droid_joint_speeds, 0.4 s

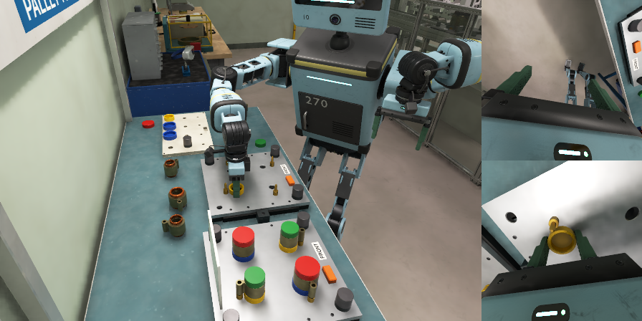R joints 114 16 -101 65 -84 81 -79, 606 -109 926, 0 0 -100, -79 -61 0, 49. L joints -4 123 45 123 122 -85 52, 373 294 1127, 0 0 -100, 0 -100 0, 110. Torso joints 442. Base. Camera 1296 372 1589, -69 -47 -55, -55 83 0

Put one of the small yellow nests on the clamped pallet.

[0.00, 0.00, 0.00, 0.00, -0.01, 0.00, 0.00, 0.42, 0.00, 0.00, 0.00, 0.00, 0.00, 0.00, 0.00, 0.00, 0.000, 0.000, 0.000, 0.000]
